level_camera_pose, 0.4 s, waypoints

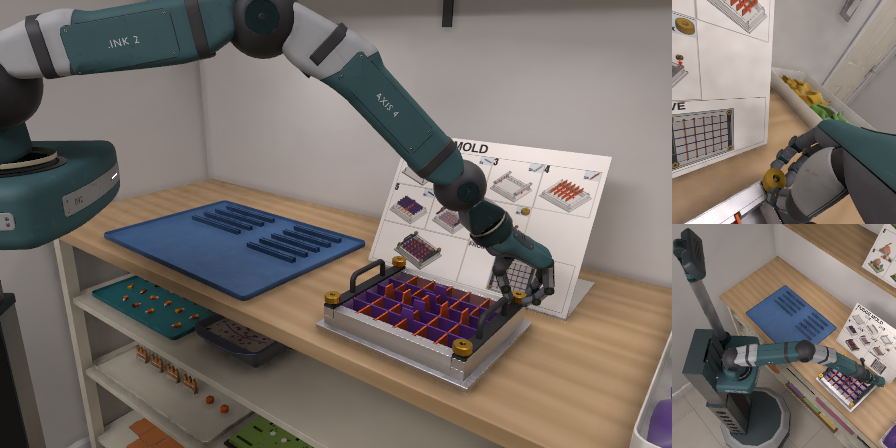R 303 396 790, 4 97 23, 98 0 -17, 14, tips 13 32 123, 25 64 126, 3 57 123. Base. Camera 1309, 0 33 95, 100 0 0
R576599448504597523598500483014t500500500i500500500m500500500 B500500500

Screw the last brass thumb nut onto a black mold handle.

R576599448509595531596500472000t513536482i495476490m502489494
